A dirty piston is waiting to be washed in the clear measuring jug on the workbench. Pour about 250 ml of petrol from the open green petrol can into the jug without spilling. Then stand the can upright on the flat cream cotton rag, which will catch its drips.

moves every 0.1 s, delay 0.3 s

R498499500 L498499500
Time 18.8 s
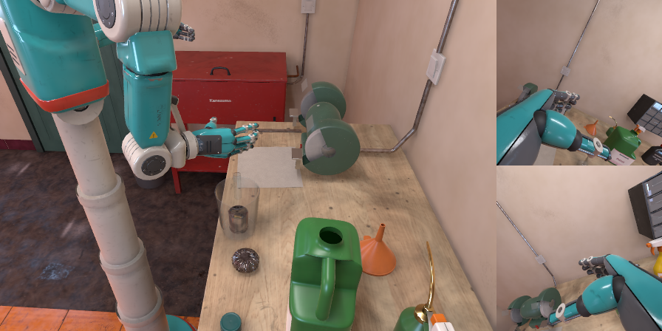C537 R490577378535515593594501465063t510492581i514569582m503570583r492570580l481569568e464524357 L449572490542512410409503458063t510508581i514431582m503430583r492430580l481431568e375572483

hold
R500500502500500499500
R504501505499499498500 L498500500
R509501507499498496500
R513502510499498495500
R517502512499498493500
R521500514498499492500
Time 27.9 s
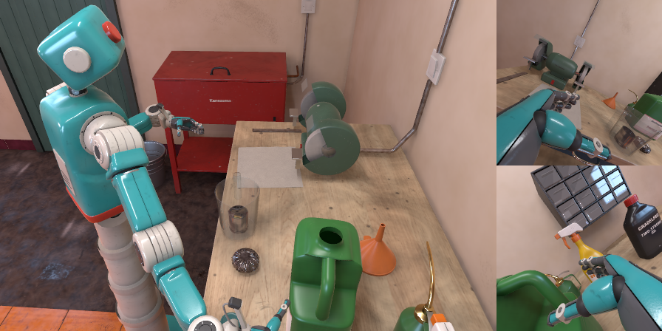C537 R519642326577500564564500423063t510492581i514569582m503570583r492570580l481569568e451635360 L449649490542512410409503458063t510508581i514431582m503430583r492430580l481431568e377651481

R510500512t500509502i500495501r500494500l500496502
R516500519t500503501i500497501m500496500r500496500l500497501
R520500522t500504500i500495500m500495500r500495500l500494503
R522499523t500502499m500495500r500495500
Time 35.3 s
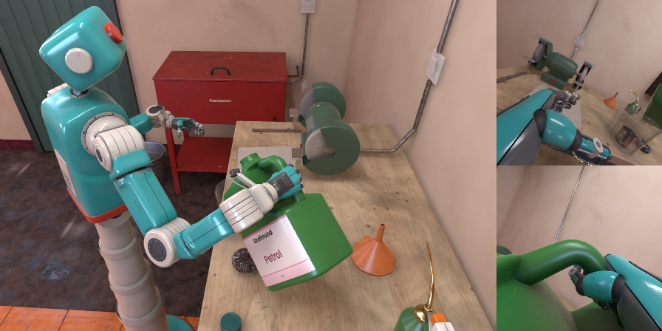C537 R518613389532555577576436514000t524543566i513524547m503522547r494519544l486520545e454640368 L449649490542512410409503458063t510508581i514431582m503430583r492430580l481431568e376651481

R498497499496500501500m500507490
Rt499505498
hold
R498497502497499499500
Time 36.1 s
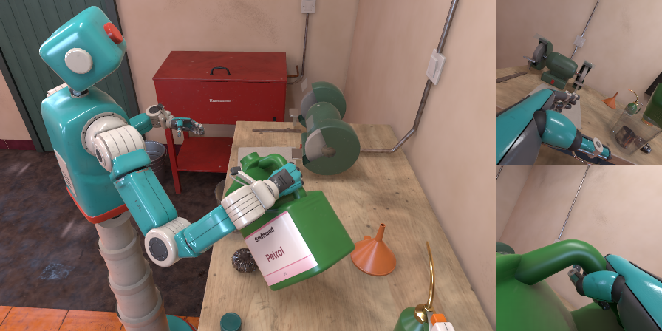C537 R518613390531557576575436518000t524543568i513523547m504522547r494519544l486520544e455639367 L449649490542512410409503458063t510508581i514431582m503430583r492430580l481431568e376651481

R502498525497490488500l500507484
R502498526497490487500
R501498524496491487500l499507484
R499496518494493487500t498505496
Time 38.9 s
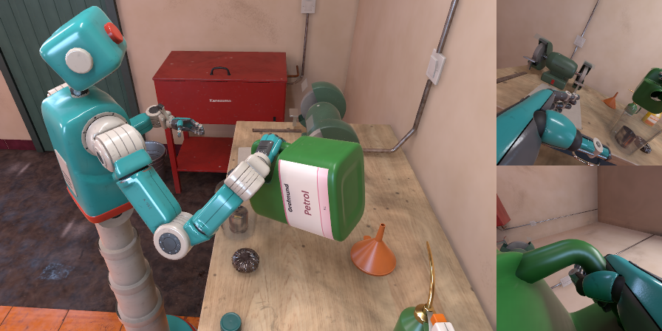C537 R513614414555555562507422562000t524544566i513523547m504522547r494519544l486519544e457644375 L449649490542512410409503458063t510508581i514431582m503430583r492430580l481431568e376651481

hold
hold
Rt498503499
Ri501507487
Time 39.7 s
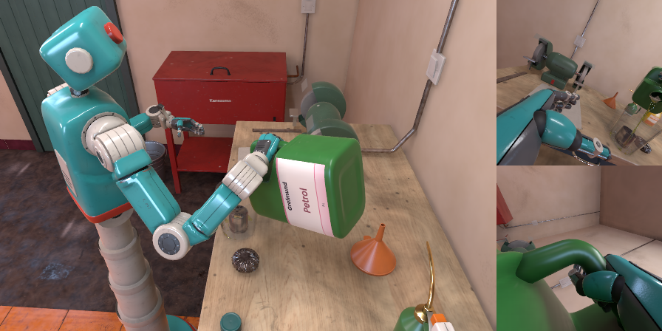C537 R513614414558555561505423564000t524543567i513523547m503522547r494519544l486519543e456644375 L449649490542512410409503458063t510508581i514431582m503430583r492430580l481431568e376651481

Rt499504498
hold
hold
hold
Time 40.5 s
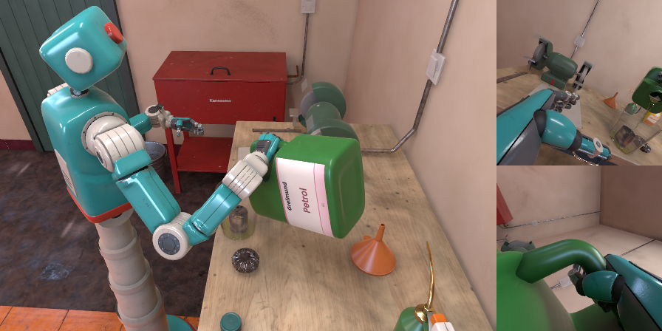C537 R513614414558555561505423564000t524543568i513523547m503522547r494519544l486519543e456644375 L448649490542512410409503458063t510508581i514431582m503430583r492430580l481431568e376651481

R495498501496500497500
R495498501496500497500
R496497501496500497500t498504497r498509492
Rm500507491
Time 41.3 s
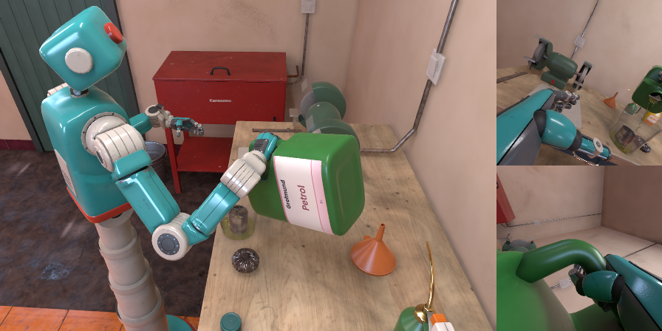C537 R512614415559554560502425566000t524543566i513523547m504522547r494519544l486519544e456644375 L448649490542512410409503458063t510508581i514431582m503430583r492430580l481431568e376651481

Rt499503498
hold
R497497500497500498500t499503499r499509491
R496497501496500497500
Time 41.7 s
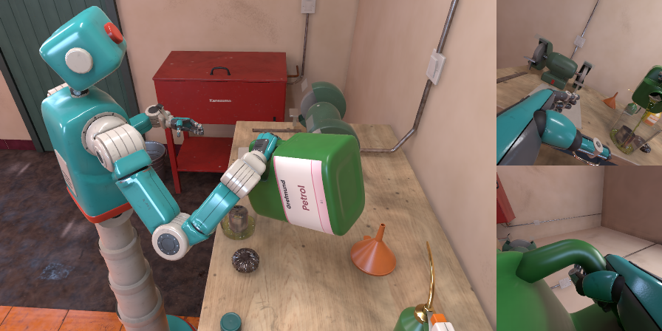C537 R512614415559554560502425566000t524544566i513523547m504522547r494519544l486519544e456644375 L448649490542512410409503458063t510508581i514431582m503430583r492430580l481431568e376651481

R495498501496500497500
R495498501496500497500
R496497501496500497500m500507490
R497497500
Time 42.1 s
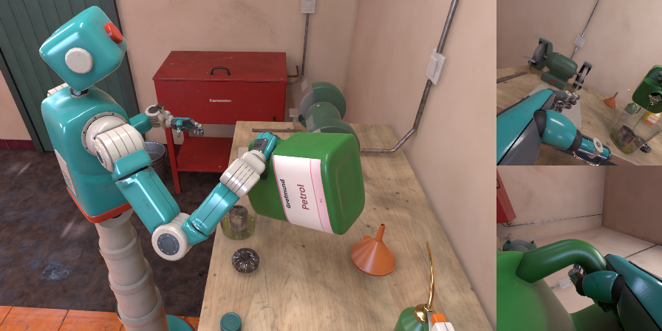C537 R512614415560554559501426567000t524543567i513523547m504522547r494519544l486519544e456644375 L448649490542512410409503458063t510508581i514431582m503430583r492430580l481431568e376651481

hold
Rt498504498
hold
hold
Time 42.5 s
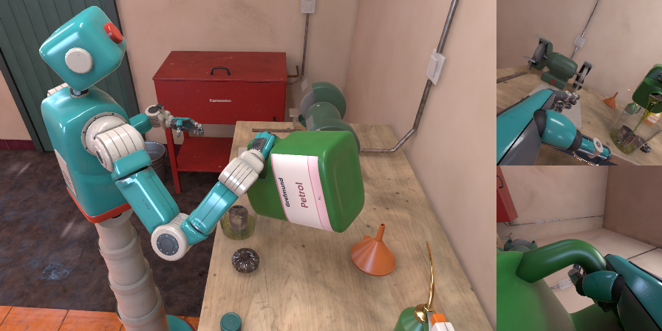C537 R511614415561554558500427568000t524543567i513523547m504522547r494519544l486519544e455645375 L448649490542512410409503458063t510508581i514431582m503430583r492430580l481431568e376651481

Rl499508486
Rt498504497m499507490
hold
R497497500497500498500
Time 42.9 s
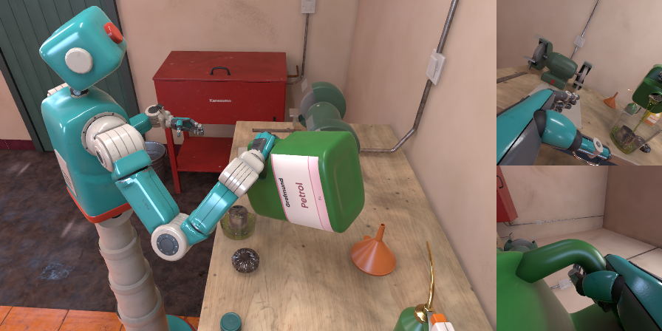C537 R511614415561554558500427568000t524543568i513523547m504522547r494519544l486519544e455645375 L448649490542512410409503458063t510508581i514431582m503430583r492430580l481431568e376651481

R496497501497500497500
R496498501497500497500
hold
R497497500497500498500
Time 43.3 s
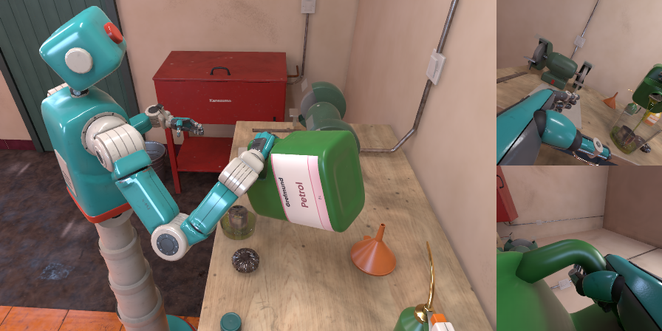C537 R511614415561554558500427568000t524543567i513523547m503522547r494519544l486519544e455644375 L448649490542512410409503458063t510508581i514431582m503430583r492430580l481431568e376651481

R497497500
hold
hold
hold
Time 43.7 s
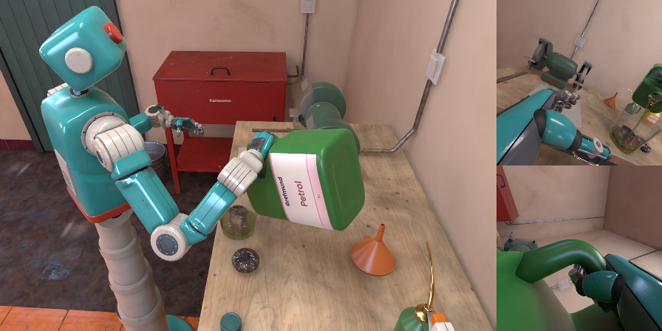C537 R511614416562553557499427569000t524543567i513523547m503522547r494519544l486519544e455645375 L448649490542512410409503458063t510508581i514431582m503430583r492430580l481431568e376651481

Rm500507490
Rr499509492
hold
Rt499503499
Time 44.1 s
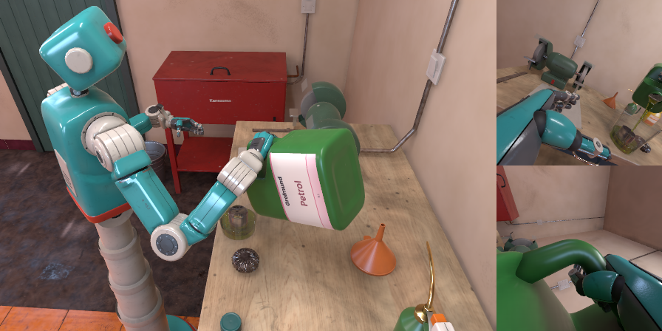C537 R511614416562553557499428569000t524543567i513523547m503522547r494519544l486519544e455645375 L448649490542512410409503458063t510508581i514431582m503430583r492430580l481431568e376651481

hold
R496498500497500498500r499509491
R495498501496500497500
R495498501496500496500
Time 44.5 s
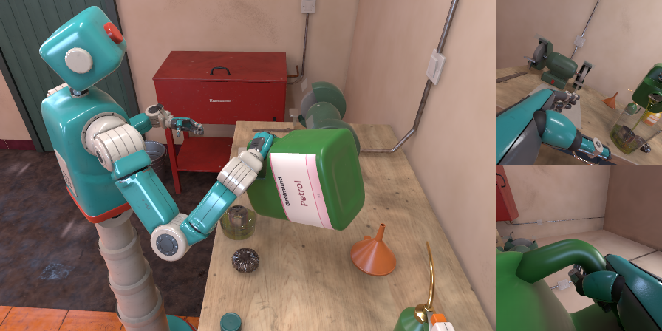C537 R511614416562553557499428569000t524543567i513523547m504522547r494519544l486519544e455645375 L448649490542512410409503458063t510508581i514431582m503430583r492430580l481431568e376651481

hold
hold
hold
Rt499504497
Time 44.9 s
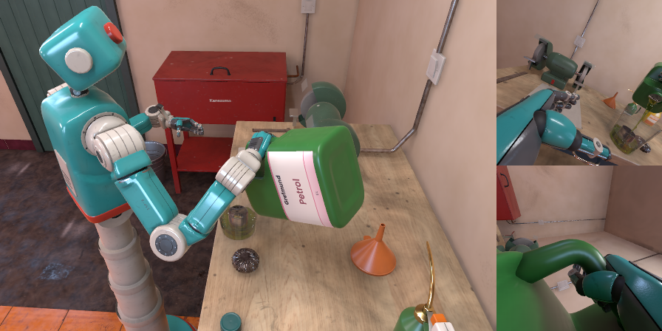C537 R510614416564553556496429570000t524543568i513523547m504522547r494519544l486519544e455645375 L448649490542512410409503458063t510508581i514431582m503430583r492430580l481431568e376651481

hold
hold
hold
R497497501497500498500
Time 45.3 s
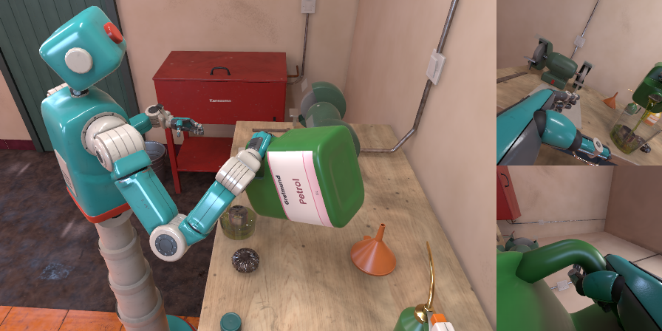C537 R510614416564553556496429570000t524543567i513523547m504522547r494519544l486519544e454645375 L448649490542512410409503458063t510508581i514431582m503430583r492430580l481431568e376651481

hold
R496498501497500498500
R496498500497500497500t498504498
R496498500
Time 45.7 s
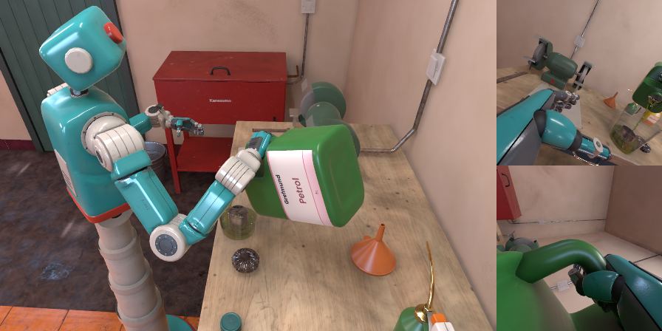C537 R510614416564553556496430571000t524543567i513523547m504522547r494519544l486519544e455645375 L448649490542512410409503458063t510508581i514431582m503430583r492430580l481431568e376651481

R497498500
Rl500509485
hold
hold
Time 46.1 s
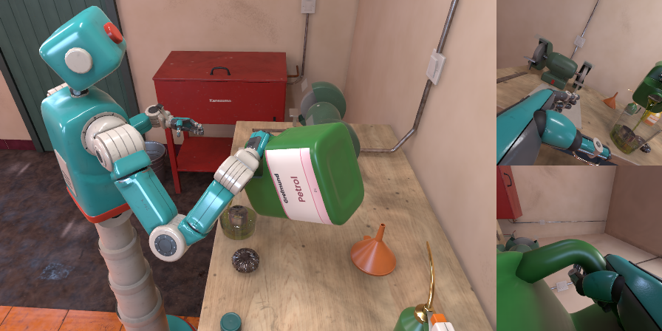C537 R509614417565552555495430571000t524543567i513523547m504522547r494519544l486519544e454645375 L448649490542512410409503458063t510508581i514431582m503430583r492430580l481431568e376651481

hold
hold
hold
R497498500497500499500
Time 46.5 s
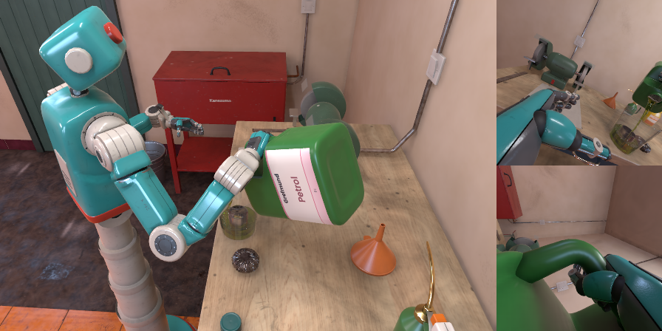C537 R509614417565552555495430571000t524543567i513523547m504522547r494519544l486519544e454645375 L448649490542512410409503458063t510508581i514431582m503430583r492430580l481431568e376651481

R496498501497500498500l499508486
R496498501497500497500
R496498501497500497500
Rr498509491
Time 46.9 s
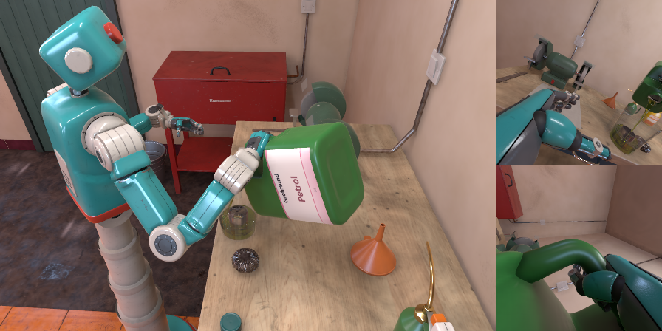C537 R509614417565552555495431572000t524543567i513523547m504522547r494519544l486519544e454645375 L448649490542512410409503458063t510508581i514431582m503430583r492430580l481431568e376651481

hold
hold
hold
hold
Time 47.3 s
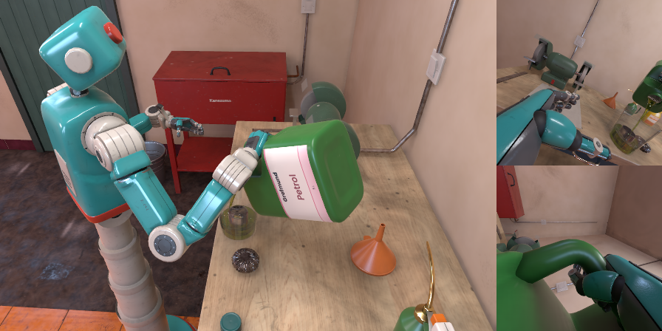C537 R509614417566552554493432573000t524543567i513523547m504522547r494519544l486519544e454645375 L448649490542512410409503458063t510508581i514431582m503430583r492430580l481431568e376651481

hold
R497498500497499498500
R496498501
R496498501497500498500
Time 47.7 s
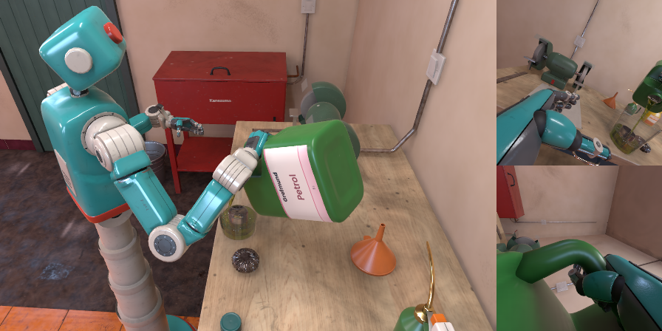C537 R509614417566552554493432573000t524543567i513523547m504522547r494519544l486519544e454645375 L448649490542512410409503458063t510508581i514431582m503430583r492430580l481431568e376651481

R496498501497500498500r499509491
hold
hold
R498498499
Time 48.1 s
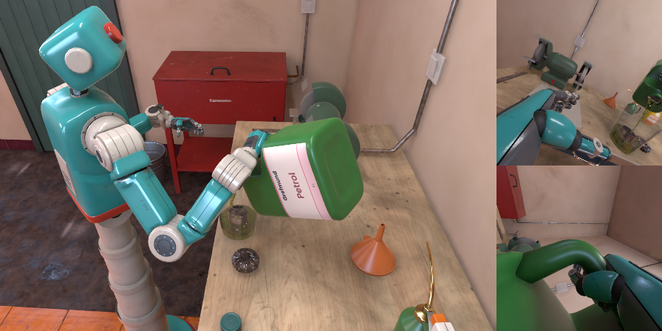C537 R508614417567551554492433574000t524543567i513523547m504522547r494519544l486519544e454645375 L448649490542512410409503458063t510508581i514431582m503430583r492430580l481431568e376651481

hold
hold
hold
hold
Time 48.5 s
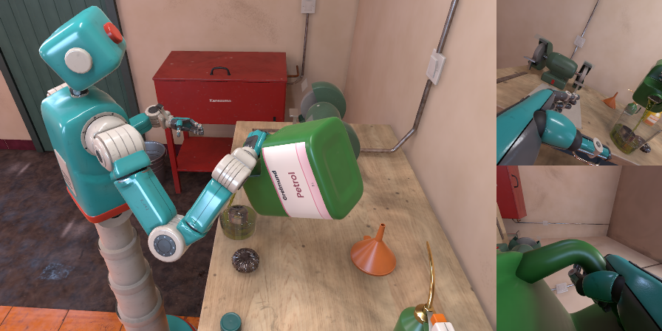C537 R508614417567552554492433574000t524543567i513523547m504522547r494519544l486519544e454645375 L448649490542512410409503458063t510508581i514431582m503430583r492430580l481431568e376651481

hold
R497498501498500498500
R496498501497500497500
R496498501497500497500i500507487r499509492
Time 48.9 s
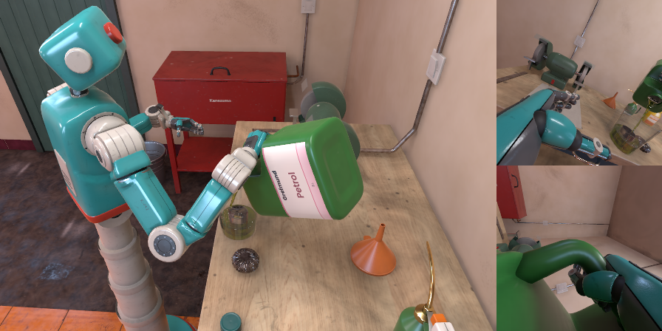C537 R508614417567552554492433574000t524543567i513523547m504522547r494519544l486519544e454645375 L448649490542512410409503458063t510508581i514431582m503430583r492430580l481431568e376651481

R496498501497500497500
Rl499508486
hold
Ri501507487m499507490
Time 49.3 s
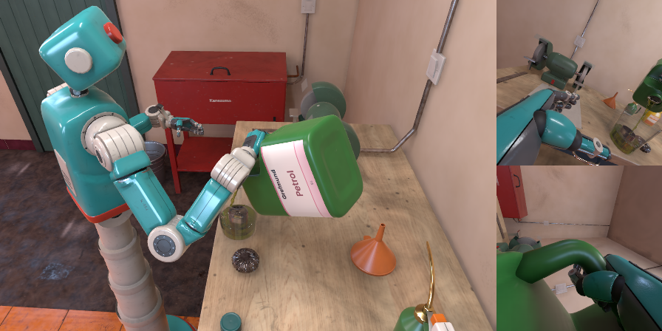C537 R508614418568551553490434575000t524543567i513523547m504522547r494519544l486519544e453646375 L448649490542512410409503458063t510508581i514431582m503430583r492430580l481431568e376651481

hold
hold
hold
hold
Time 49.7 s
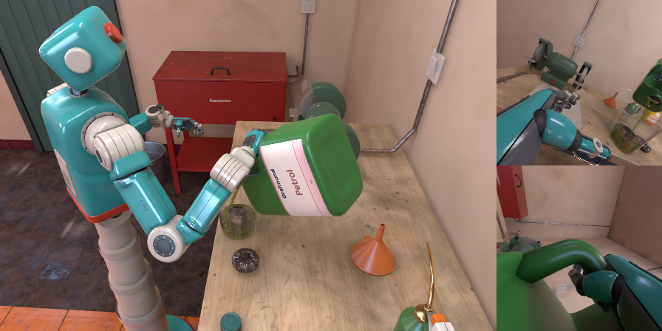C537 R507614418568551553490435575000t524543567i513523547m503522547r494519544l486519544e453646375 L448649490542512410409503458063t510508581i514431582m503430583r492430580l481431568e376651481

Rm500507490r499509491
hold
R497498500497500498500
R496498501497500497500
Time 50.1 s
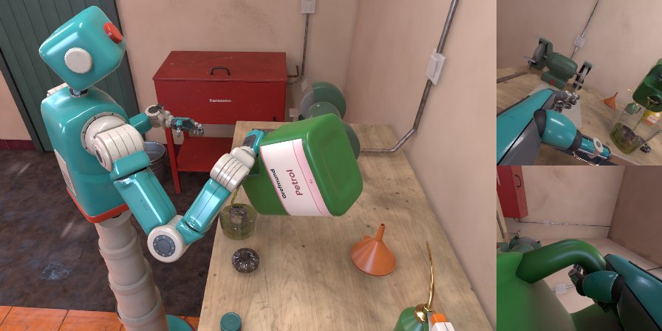C537 R507614418568550553490435575000t524543567i513523547m503522547r494519544l486519544e453646375 L448649490542512410409503458063t510508581i514431582m503430583r492430580l481431568e376651481

R496498501497500497500
R496498501
hold
R497497500498500499500
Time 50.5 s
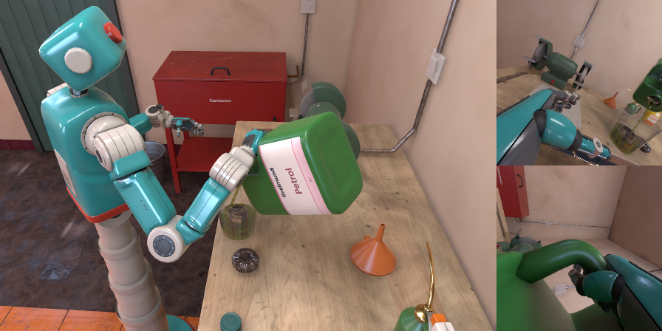C537 R507614418569550552489436576000t524543567i513523547m503522547r494519544l486519544e453646375 L448649490542512410409503458063t510508581i514431582m503430583r492430580l481431568e376651481

hold
hold
hold
hold
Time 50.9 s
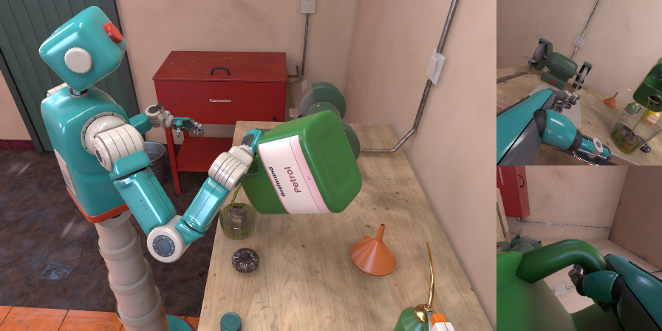C537 R507614419569550552488437577000t524543567i513523547m503522547r494519544l486519544e453646375 L448649490542512410409503458063t510508581i514431582m503430583r492430580l481431568e376651481

hold
R501499497501500502500
R504499495503500505500
R507497493505500509500i502507487
